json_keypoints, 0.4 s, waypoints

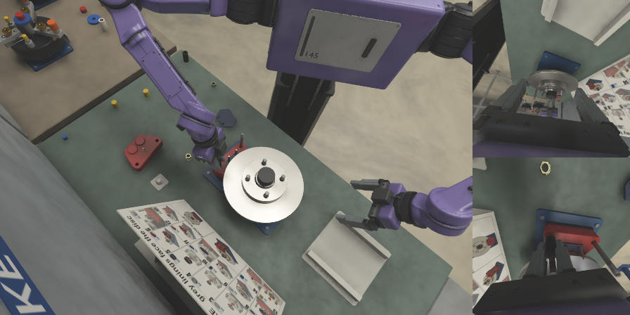R 349 -256 99, 5 25 -97, -97 23 1, 21. L 435 103 198, -22 -60 -77, 94 -35 0, 94. Base. Camera 707 -172 888, -44 -4 -90, -18 98 5
{"right": {"points": [342.5, -286.0, 215.4, 369.0, -260.9, 99.3, 328.8, -251.4, 99.5]}, "left": {"points": [461.0, 174.9, 290.6, 488.3, 82.9, 198.7, 381.3, 122.3, 198.3]}, "base": [0.0, 0.0, 0.000]}

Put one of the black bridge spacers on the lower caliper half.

{"right": {"points": [341.5, -286.2, 208.4, 365.6, -260.7, 92.3, 330.6, -252.3, 92.4]}, "left": {"points": [461.1, 174.8, 290.5, 488.4, 82.8, 198.6, 381.4, 122.1, 198.1]}, "base": [-0.1, 0.0, 0.000]}
